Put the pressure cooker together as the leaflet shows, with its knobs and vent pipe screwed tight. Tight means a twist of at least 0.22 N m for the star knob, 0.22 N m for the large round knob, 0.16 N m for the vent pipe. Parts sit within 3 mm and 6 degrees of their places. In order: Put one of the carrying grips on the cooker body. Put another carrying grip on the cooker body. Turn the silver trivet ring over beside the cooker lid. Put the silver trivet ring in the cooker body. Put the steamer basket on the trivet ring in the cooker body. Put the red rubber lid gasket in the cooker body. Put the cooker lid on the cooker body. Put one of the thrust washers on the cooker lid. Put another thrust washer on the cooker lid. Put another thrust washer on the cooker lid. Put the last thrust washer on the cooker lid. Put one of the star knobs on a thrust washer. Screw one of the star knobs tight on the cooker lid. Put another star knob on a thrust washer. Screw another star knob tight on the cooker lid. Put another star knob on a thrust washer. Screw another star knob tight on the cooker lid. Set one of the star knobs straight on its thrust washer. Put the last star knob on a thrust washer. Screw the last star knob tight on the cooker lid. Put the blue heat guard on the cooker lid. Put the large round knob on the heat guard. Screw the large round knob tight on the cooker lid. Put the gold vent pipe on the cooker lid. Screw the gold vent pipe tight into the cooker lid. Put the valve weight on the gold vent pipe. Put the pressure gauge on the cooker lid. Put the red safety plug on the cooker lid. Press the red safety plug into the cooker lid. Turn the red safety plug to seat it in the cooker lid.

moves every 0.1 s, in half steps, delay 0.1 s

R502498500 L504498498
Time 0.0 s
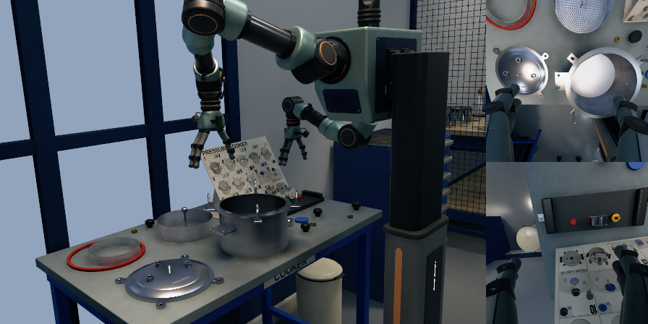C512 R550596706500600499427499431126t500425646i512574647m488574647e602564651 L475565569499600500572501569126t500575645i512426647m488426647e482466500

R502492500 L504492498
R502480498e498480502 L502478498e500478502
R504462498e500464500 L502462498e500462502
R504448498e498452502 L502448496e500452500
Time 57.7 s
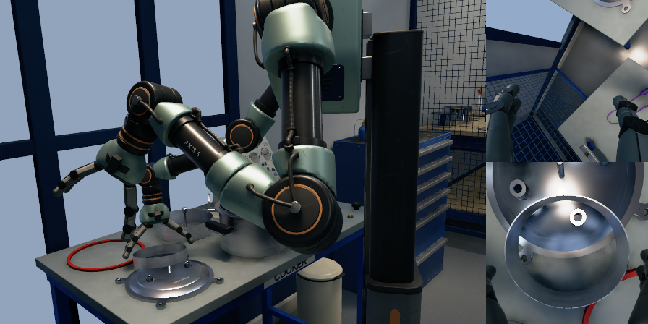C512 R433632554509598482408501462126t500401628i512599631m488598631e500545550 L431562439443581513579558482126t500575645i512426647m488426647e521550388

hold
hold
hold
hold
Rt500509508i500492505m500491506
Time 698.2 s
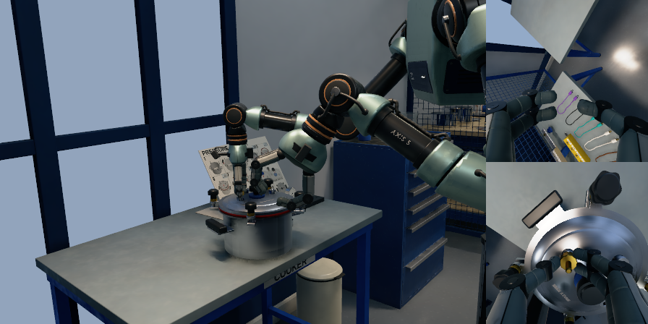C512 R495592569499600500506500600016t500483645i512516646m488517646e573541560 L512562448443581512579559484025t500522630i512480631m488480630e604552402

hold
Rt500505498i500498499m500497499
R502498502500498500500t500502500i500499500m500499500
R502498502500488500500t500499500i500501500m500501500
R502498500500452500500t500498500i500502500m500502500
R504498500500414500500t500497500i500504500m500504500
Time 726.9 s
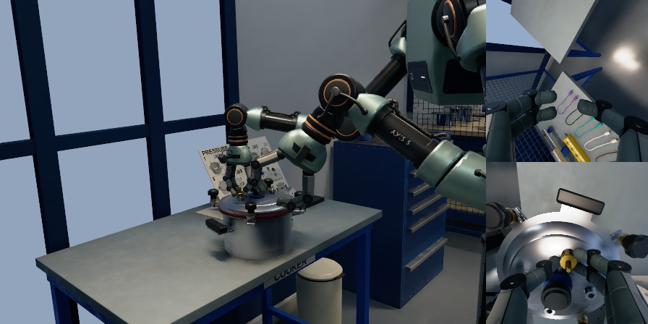C512 R496592570499600500428499570016t500483646i512517647m488516647e573541559 L512562448443581512579559484025t500522630i512480631m488480630e604552402

R500496500500610500500t500509497i500493498
R500496500500602500500t500510496i500492497
R500496500500566502500
Rt500509497i500493498m500494498
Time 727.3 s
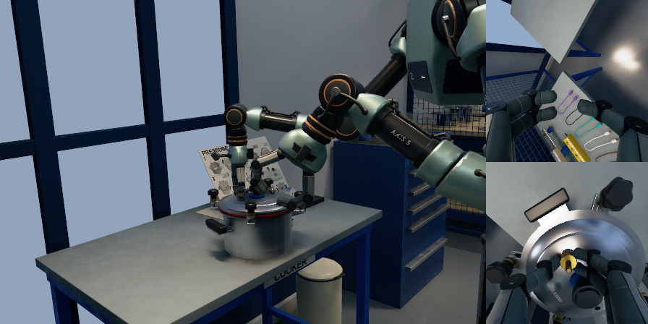C512 R495592569499600501497499600016t500483646i512517647m488516647e573541559 L512562448443581512579559484025t500522630i512480631m488480630e604552402

Rt500508497i500494498m500495498
R502496500500500500500t500507497i500495498
hold
Rt500506498i500496499m500496499
R502496500500498500500t500502500i500498500m500499500
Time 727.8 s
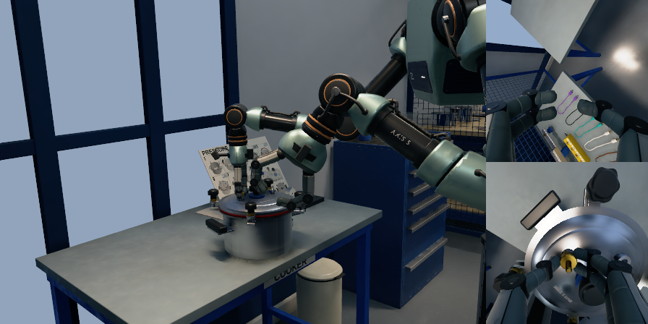C512 R495592569499600501508499600016t500483645i512517647m488516646e573541559 L512562448443581512579559484025t500522630i512480631m488480630e604552402

R502496500500488500500t500499500i500501500m500501500
R504496500500452500500t500498500i500502500m500502500
R504498500500414500500t500497500i500503500m500503500
R506500501500394500500t500496500i500504500m500504500
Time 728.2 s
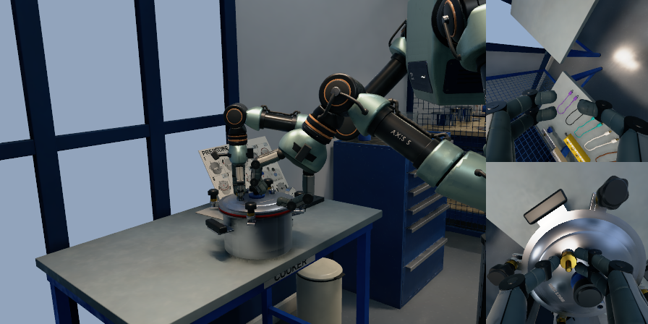C512 R495592570499600501485499599020t500481646i512519647m488518647e573541559 L512562448443581512579559484025t500522630i512480631m488480630e604552402

R506500503500392500500t500496500m500504500
R506500503500390500500m500502500
R504500502500390500500
R504498502500390500500
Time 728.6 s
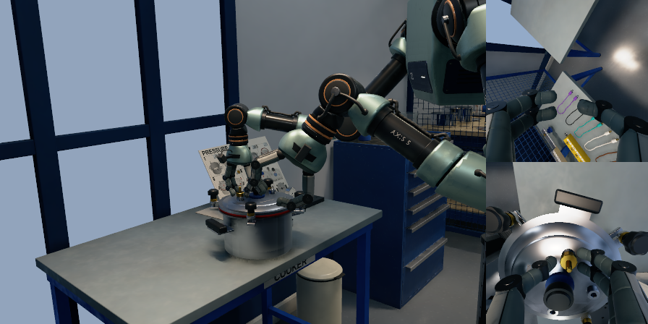C512 R496592570499600500419499559028t500477646i512522647m488522647e573542559 L512562448443581512579559484025t500522630i512480631m488480630e604552402

R504498504500398500500
R504498502500432500500
hold
hold
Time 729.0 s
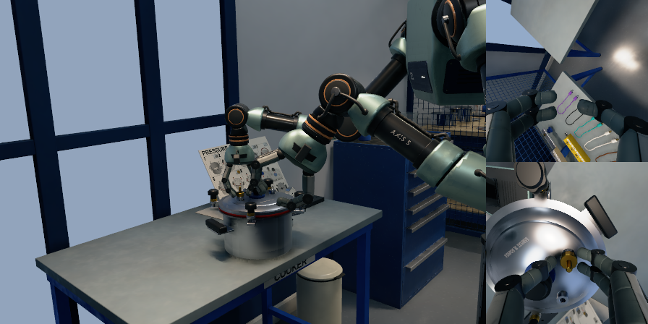C512 R496592571499600499400499503028t500477646i512522647m488522647e574542559 L512562448443581512579559484025t500522630i512480631m488480630e604552402

R502498500500500500500
hold
Rt500505500i500495500m500495500
Rt500506500i500494500m500494500
R504498502500502500500t500506500i500494500m500494500
R504498500500506500500t500506500i500494500m500494500
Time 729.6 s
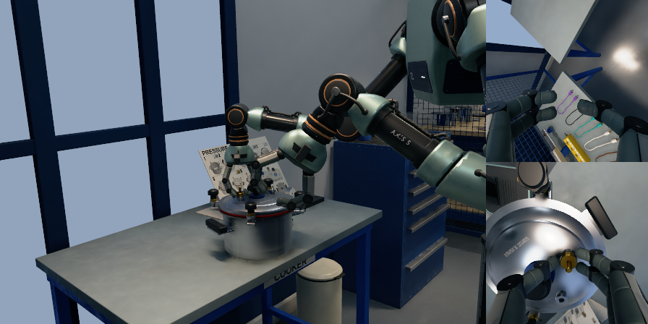C512 R496592571499600499400499503021t500480646i512519647m488519647e574542559 L512562448443581512579559484025t500522630i512480631m488480630e604552402

R504498500500514500500t500503499i500497499m500497499
R502498500498548500500t500506497i500494497m500495497
R502498498498586500500t500510495i500492496m500492496
R502498498500606500500
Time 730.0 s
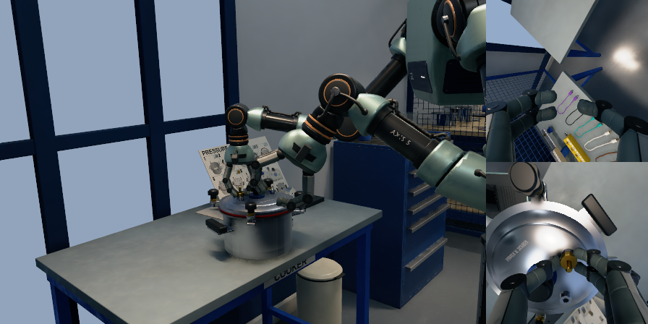C512 R496592571499600499402499519017t500483646i512517647m488517647e574542560 L512562448443581512579559484025t500522630i512480631m488480630e604552402

R502498498502610500500
R500496498500608500500m500493498
R500496498500610500500
R500498500500608502500
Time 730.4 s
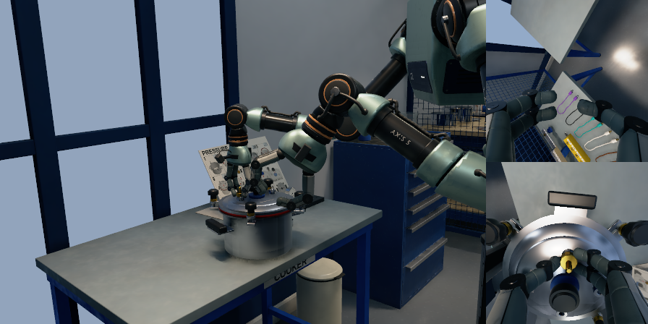C512 R496592570499600500444499583016t500483645i512517646m488516646e573541559 L512562448443581512579559484025t500522630i512480631m488480630e604552402

R500498500500602502500
R500496500500566500500
R502496500500524500500
hold
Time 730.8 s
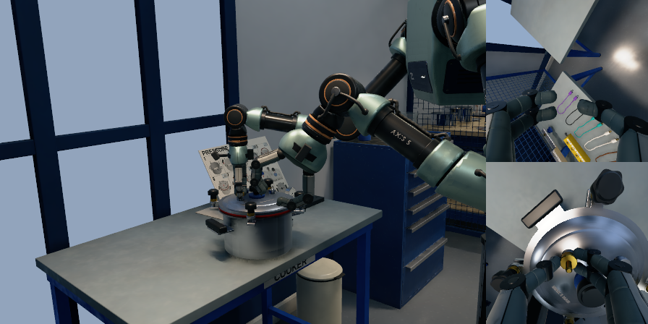C512 R495592569499600501506499600016t500483645i512517646m488516646e573541559 L512562448443581512579559484025t500522630i512480631m488480630e604552402

hold
R502498500500500500500
hold
R502496500t500504499i500496499m500496499
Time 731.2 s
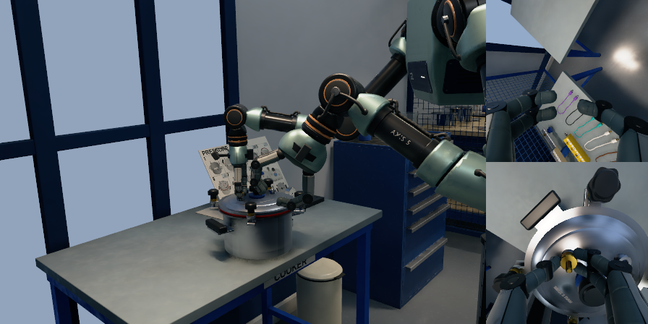C512 R495592569499600501508499600016t500483645i512517646m488516646e573541559 L512562448443581512579559484025t500522630i512480631m488480630e604552402

R502496502500496500500t500499500i500499500m500499500
R502496502500472500500t500498500i500501500m500502500
R502496500500432500500t500498500i500503500m500503500
R504498500500402500500t500497500i500504500m500504500
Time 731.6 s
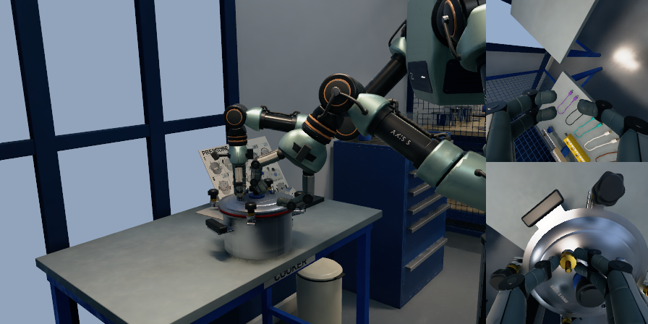C512 R495592570499600501494499600020t500481646i512518647m488518647e573541559 L512562448443581512579559484025t500522630i512480631m488480630e604552402

R506500501500390500500i500504500m500504500
R506500503500388500500t500497500
R506498503500390500500
R506498503500388500500
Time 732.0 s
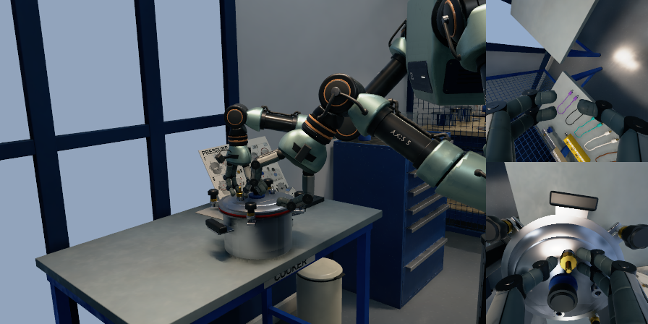C512 R495592570499600500425499566027t500478646i512522647m488522647e573541559 L512562448443581512579559484025t500522630i512480631m488480630e604552402

R504498502500390500500
R502498502498416500500
R502498502498458500500
R502498502500488500500
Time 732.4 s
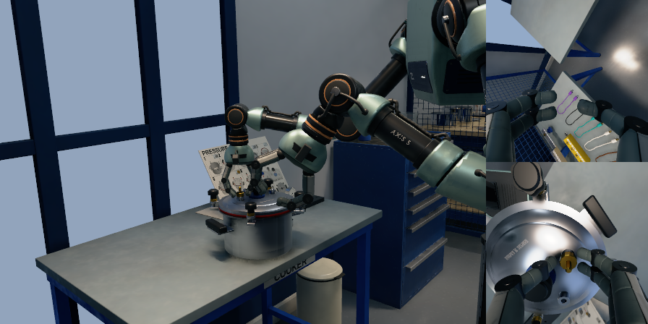C512 R495592571499600499400499505028t500477646i512522647m488522647e574542560 L512562448443581512579559484025t500522630i512480631m488480630e604552402

hold
hold
R504498500500502500500t500505500i500495500m500494500
R504498500500504500500
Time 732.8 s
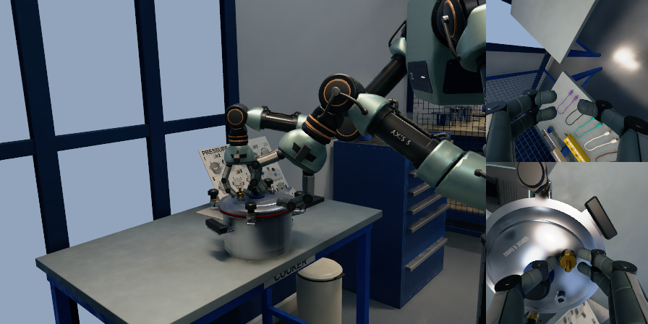C512 R495592571499600499400499503028t500477646i512522647m488522647e573541560 L512562448443581512579559484025t500522630i512480631m488480630e604552402

R502498500500506500500t500505500i500495500m500494500
R502498500500514500500t500505500i500495500m500494500
R502498500500548500500t500502499i500498499m500498499
R502498500500584500500t500506497i500496498m500496498
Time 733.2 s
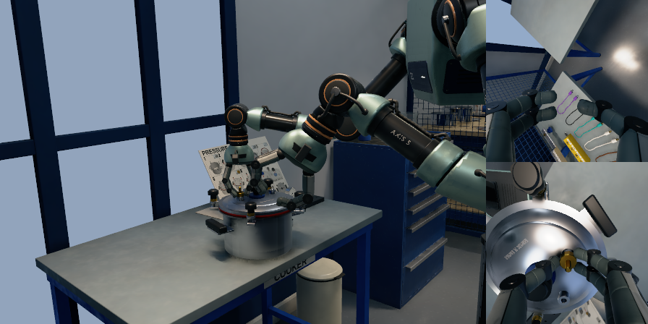C512 R495592571499600499401499512018t500482646i512517647m488516647e573541560 L512562448443581512579559484025t500522630i512480631m488480630e604552402

R502498498500606500500t500509496i500494497m500494497
R500498498500610500500i500494498
R500498500500608502500t500509497i500494498m500494498
R500496500500610502500m500493498
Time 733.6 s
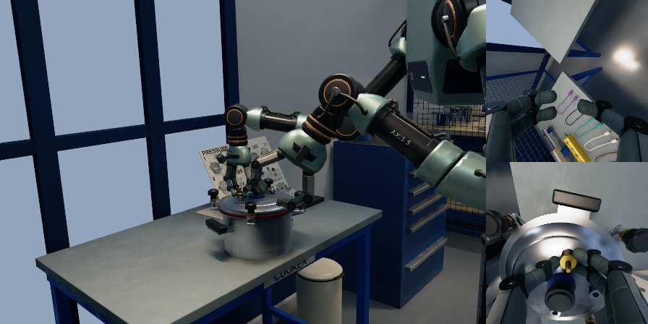C512 R496592570499600500436500576016t500482645i512516646m488516646e573541560 L512562448443581512579559484025t500522630i512480631m488480630e604552402

R500496500500608500500t500510497i500494498
R500496500500602500500
R500496502500566500500
hold
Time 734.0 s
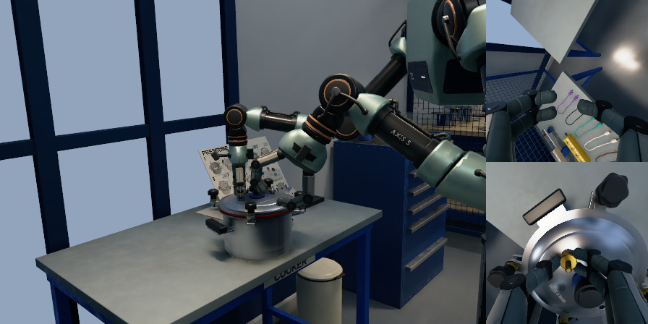C512 R495592569499600501503499600016t500483645i512516646m488516647e573541560 L512562448443581512579559484025t500522630i512480631m488480630e604552402

hold
hold
R502498500t500505498i500497499m500496499
R502498500502488500500t500501500i500499500m500500501
R504498500500452500500t500498500i500501500m500502500
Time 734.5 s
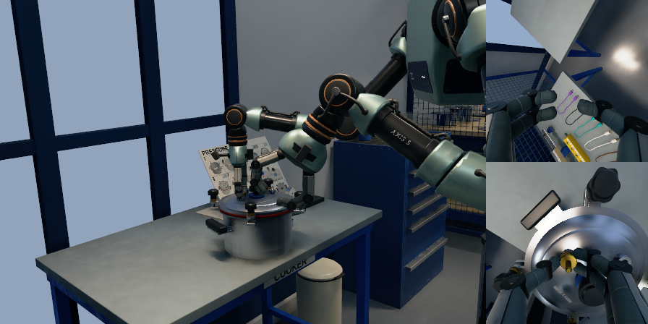C512 R495592569499600501507499600017t500483646i512517646m488516647e573541560 L512562448443581512579559484025t500522630i512480631m488480630e604552402

R504498502500414500500t500497500i500503500m500503500
R504498502500394500500t500496499i500504499m500504499
R504498500500388500500t500496500i500504500m500504500
R506498501500388500500i500502500m500503500
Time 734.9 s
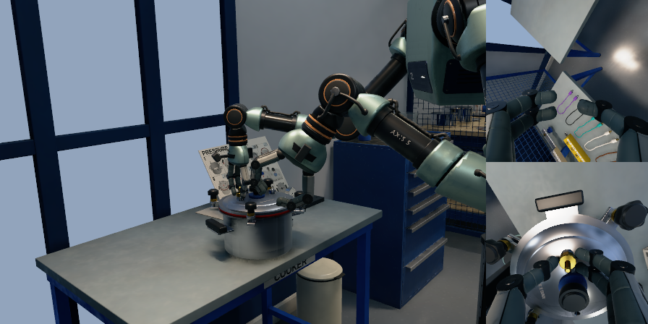C512 R495592570499600500449499586024t500479645i512520646m488520647e573541559 L512562448443581512579559484025t500522630i512480631m488480630e604552403

R506500501500388500500
R504498502500388500500i500501500
R502498504498396500500
R502498504498434500500
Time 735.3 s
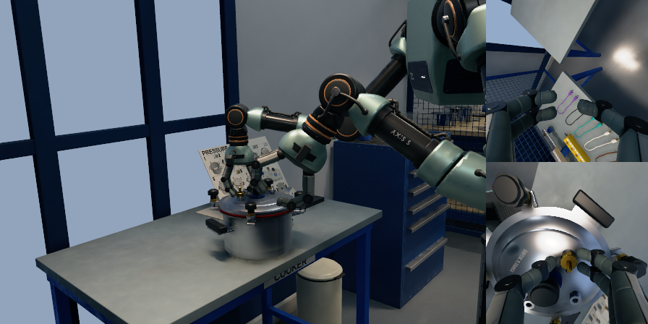C512 R496592571499600499403499523028t500477646i512522646m488522647e573542559 L512562448443581512579559484025t500522630i512480631m488480630e604552402

R502498502500474500500
hold
R504498500
Rt500505500i500496500m500495500
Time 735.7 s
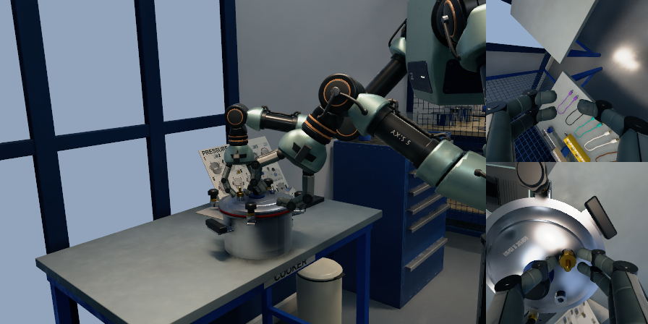C512 R495592572499600499400499503028t500477646i512522646m488522647e573541560 L512562448443581512579559484025t500522630i512480631m488480630e604552402

Rt500506500i500490500m500494500
R504498500500502500500t500506500m500494500
R502498500500506500500t500506500i500495500m500494500
R504500498500510500500t500503499i500498499m500498499
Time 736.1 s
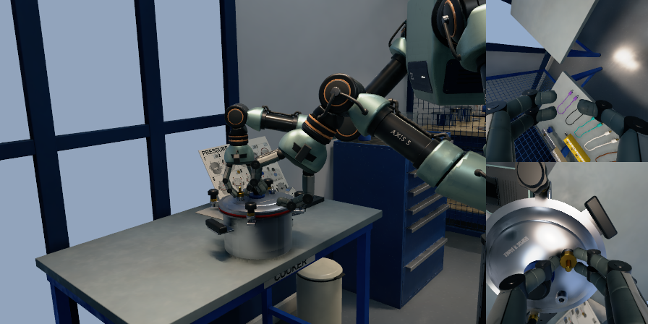C512 R495592572499600499400499504018t500482646i512517647m488517647e573542560 L512562448443581512579559484025t500522630i512480631m488480630e604552402

R504498500500518500500t500506497i500496498m500496498
R504498500500522500500t500508496i500494497m500495497
R502498500500516500500t500507497i500494498
hold
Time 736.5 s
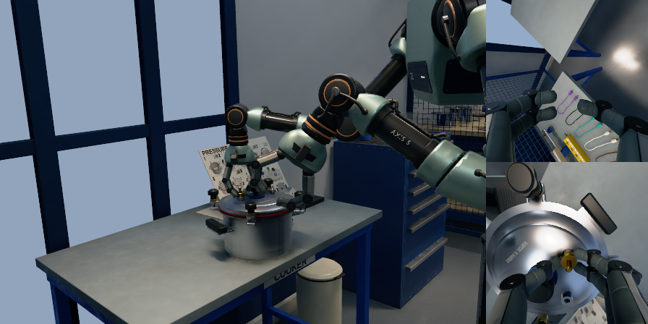C512 R496592571499600499401499517017t500483645i512517646m488517647e574542560 L512562448443581512579559484025t500522630i512480631m488480630e604552402

hold
R504496500500502500500t500508497i500493498m500494498
R502498500500504500500t500513494i500489496m500489496
R502498500500506500500t500516493i500487495m500487495
R502496500500510502500
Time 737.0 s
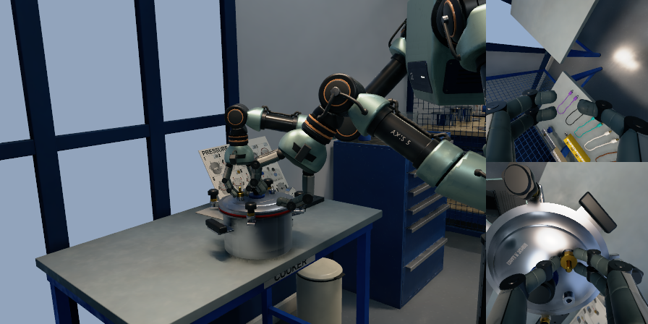C512 R496592571499600499402500519016t500483645i512516646m488516646e573542559 L512562448443581512579559484025t500522630i512480631m488480630e604552402

R502496500500518502500m500488496
R502496500500522500500
R502496500500516500500
hold
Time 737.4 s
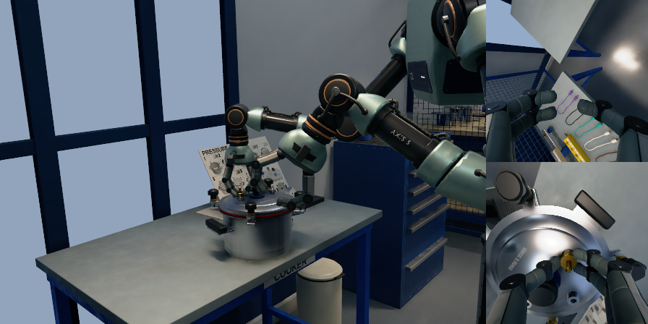C512 R496592571499600499405499530015t500483645i512516646m488516646e574542559 L512562448443581512579559484025t500522630i512480631m488480630e604552402

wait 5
R502494498
hold
hold
R502496498500514500500t500519491i500485494m500486494
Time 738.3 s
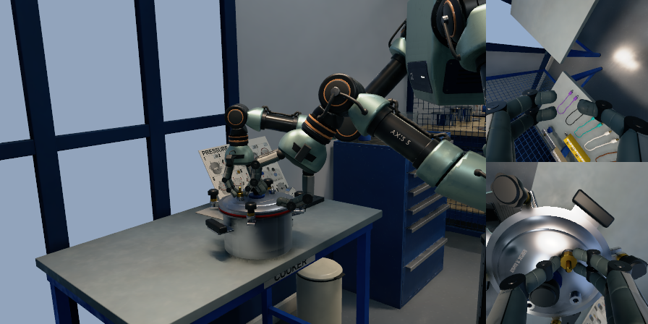C512 R496592571499600499405499533015t500483645i512516646m488516646e574542559 L512562448443581512579559484025t500522630i512480631m488480630e604552402

R502496498500530500500t500521490i500483493m500484493
R502496498500536500500t500520491i500485494m500485494
R502494498500536500500t500516493i500487495m500487495
R502494498500536500500t500519492i500486495m500486495
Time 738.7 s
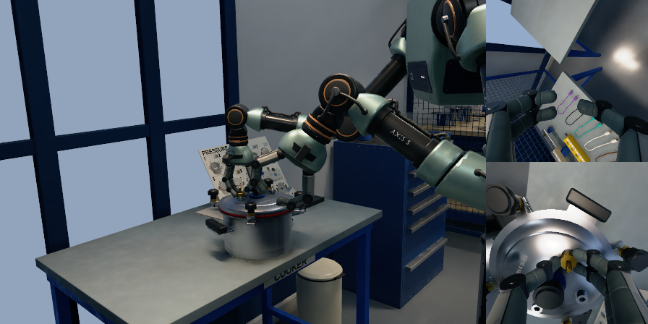C512 R496592571499600500412499548015t500484645i512516646m488516646e573542559 L512562448443581512579559484025t500522630i512480631m488480630e604552402

R502496498500534500500t500516493i500487495m500487495
R502496498500522500500t500519491i500485494m500486494
Rt500521490i500484493m500484493
Rt500522490i500483493m500483493
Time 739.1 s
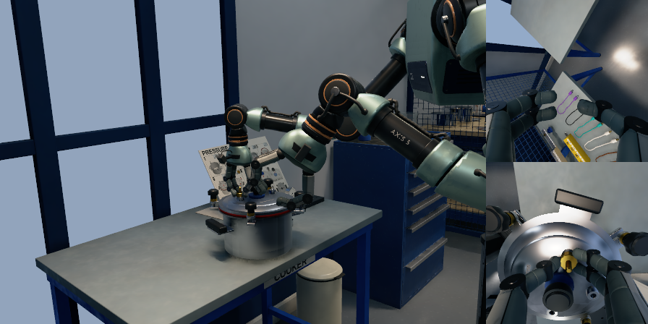C512 R496592570499600500425499566015t500484645i512516646m488516646e573541559 L512562448443581512579559484025t500522630i512480631m488480630e604552402

hold
R502494500500502502500
R502496500500516502500
R500496500500528500500
R500496500500536500500t500519491i500485494m500485494
